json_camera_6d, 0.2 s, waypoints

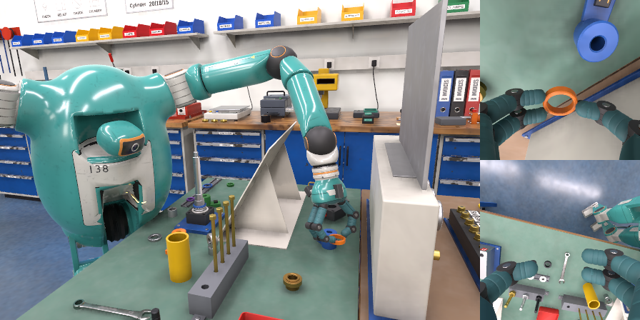R -478 13 591, 4 96 27, 3 -27 96, 47, tips 0 -33 130, 12 31 131, -12 31 131. L 228 187 796, 17 99 0, 90 -15 41, 31, tips 0 26 129, 12 -23 130, -12 -22 131. Base. Camera 457, -4 -96 -26
{"right": {"position": [-0.478, 0.013, 0.591], "rotation": [-0.999, 0.025, 0.043, 0.035, -0.271, 0.962], "gripper": 0.047, "thumb": [0.000, -0.033, 0.130], "index": [0.012, 0.031, 0.131], "middle": [-0.012, 0.031, 0.131]}, "left": {"position": [0.228, 0.187, 0.796], "rotation": [-0.403, 0.072, 0.912, 0.900, -0.152, 0.410], "gripper": 0.031, "thumb": [0.000, 0.026, 0.129], "index": [0.012, -0.023, 0.130], "middle": [-0.012, -0.022, 0.131]}, "base": [0.000, 0.000, 0.000]}

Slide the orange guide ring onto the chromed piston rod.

{"right": {"position": [-0.479, 0.013, 0.591], "rotation": [-0.999, 0.025, 0.043, 0.035, -0.270, 0.962], "gripper": 0.047, "thumb": [0.000, -0.032, 0.130], "index": [0.012, 0.031, 0.131], "middle": [-0.012, 0.031, 0.131]}, "left": {"position": [0.213, 0.144, 0.781], "rotation": [-0.403, 0.070, 0.913, 0.900, -0.152, 0.409], "gripper": 0.016, "thumb": [0.000, 0.021, 0.127], "index": [0.012, -0.019, 0.129], "middle": [-0.012, -0.016, 0.128]}, "base": [0.000, 0.000, 0.000]}
